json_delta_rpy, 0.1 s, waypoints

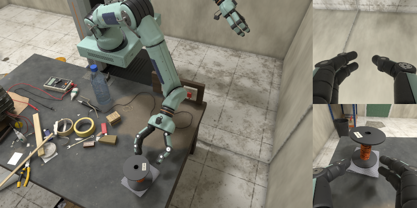R 530 -683 472, -7 -87 -49, -100 8 -1, 70, tips 0 -47 176, 15 45 178, -15 45 178. L 737 52 673, 78 -24 -58, 8 96 -28, 34, tips 0 29 177, 15 -27 178, -15 -28 178. Camera 776 -1068 1305, -30 59 -75, 91 41 -4

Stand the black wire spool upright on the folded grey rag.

{"right": {"position": {"x": 2.2, "y": 29.7, "z": 52.6}, "rotation": {"roll": 0.1, "pitch": 0.6, "yaw": -0.2}, "thumb": {"thumb_x": 0.0, "thumb_y": -0.3, "thumb_z": 0.0}, "index": {"index_x": 0.0, "index_y": 0.4, "index_z": 0.0}, "middle": {"middle_x": 0.0, "middle_y": 0.4, "middle_z": 0.0}}, "left": {"position": {"x": 0.2, "y": -0.7, "z": 0.5}, "rotation": {"roll": 0.1, "pitch": -0.1, "yaw": -0.6}, "grip": 0.23, "thumb": {"thumb_x": 0.0, "thumb_y": 0.8, "thumb_z": 0.0}, "index": {"index_x": 0.0, "index_y": -0.5, "index_z": -0.2}, "middle": {"middle_x": 0.0, "middle_y": -0.3, "middle_z": 0.0}}}
